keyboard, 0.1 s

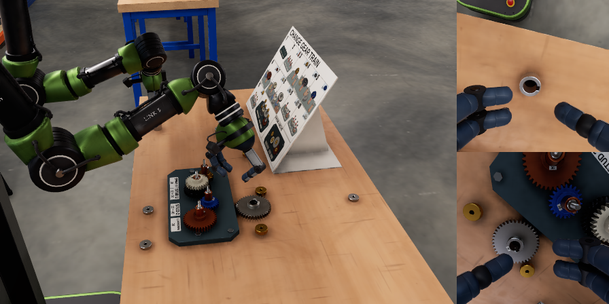R 4 603 845, 0 100 0, -82 0 57, 36, tips 0 -27 130, 12 26 131, -12 26 131. L -238 642 1252, 0 100 0, -26 0 97, 38, tips 0 29 129, 12 -27 131, -12 -27 131. Base. Camera 698, -1 53 85, 100 2 0

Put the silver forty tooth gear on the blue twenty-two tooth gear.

R> d7 f5 e3 x1
